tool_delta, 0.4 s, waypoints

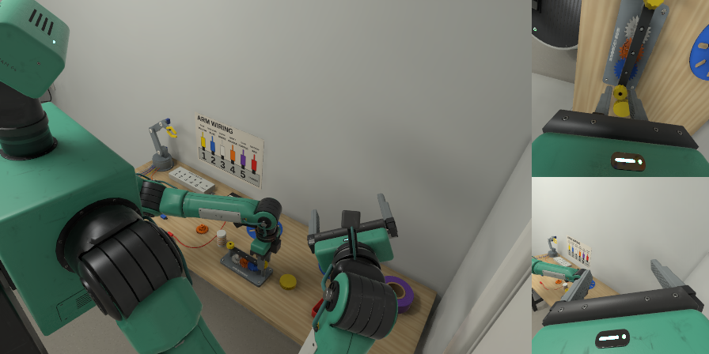R 169 416 486, 12 7 99, 90 -42 -8, 110. L 41 893 769, 0 100 0, 48 0 88, 31. Base. Camera 970, 3 59 81, 100 -5 0

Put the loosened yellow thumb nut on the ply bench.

R500500500500500500500 L500500501500500504509 B500500500
